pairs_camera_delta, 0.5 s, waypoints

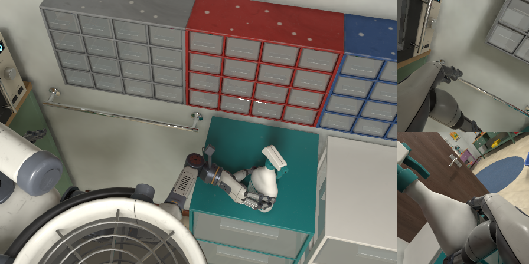R 200 157 1268, 95 -9 29, 25 77 -59, 96, tips 17 -8 124, 20 105 124, 3 103 125, -13 103 121, -27 96 106. L -463 48 1298, 75 -9 65, 44 80 -40, 96, tips 15 12 123, 21 -106 124, 4 -106 125, -13 -107 122, -28 -104 102. Camera 2070, 2 -61 -79

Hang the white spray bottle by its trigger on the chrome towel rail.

R: position x=+0 y=-19 z=-24 rotation rx=+0.5 ry=+0.1 rz=-0.1 grip=-13 thumb thumb_x=-3 thumb_y=+29 thumb_z=+2 index index_x=+1 index_y=-23 index_z=+4 middle middle_x=+1 middle_y=-17 middle_z=+0 ring ring_x=+1 ring_y=-11 ring_z=+2 little little_x=+0 little_y=+3 little_z=-2 | L: position x=+0 y=+0 z=-1
